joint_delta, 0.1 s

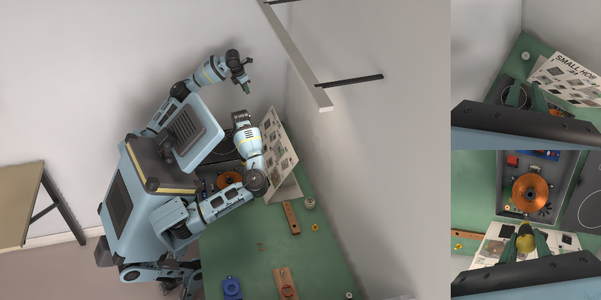R joints 137 10 -74 85 102 -109 -108, 488 -6 222, 1 -1 -100, -11 99 -1, 31. L joints 152 25 -84 49 91 -105 25, 663 270 353, 29 -1 -96, 0 -100 1, 22. Torso joints 307. Base. Camera -68 -1159 1454, 28 67 -68, 89 -44 -8

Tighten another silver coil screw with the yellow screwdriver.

R488497519501488486222491 L501500500499500499500500 B500500500
